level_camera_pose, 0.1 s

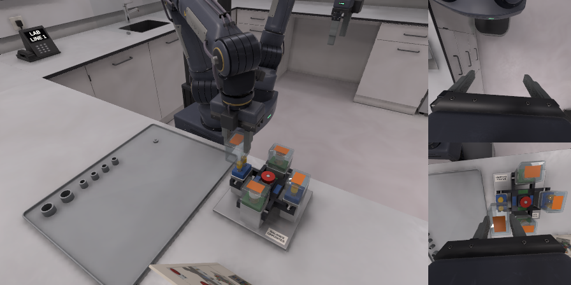R 47 377 472, 4 100 7, 84 0 -54, 43. L 412 246 878, 0 100 0, 63 0 78, 110. Base. Camera 1471, -2 62 78, 100 2 0
R512594368504600507584500446043 L603561469500600500563500578110 B500500500

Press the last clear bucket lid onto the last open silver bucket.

R515601370506599509583500445033
